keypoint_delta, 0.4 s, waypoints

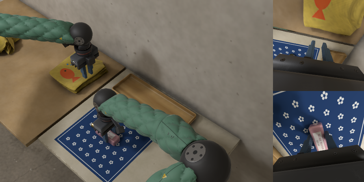R -116 1130 775, 0 100 0, -67 0 -75, 39. L -219 1043 1032, 0 100 -1, 67 0 75, 22. Camera 1156, -1 75 67, 100 1 0

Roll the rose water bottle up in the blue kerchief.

R500492499509500511491500491 L505503496
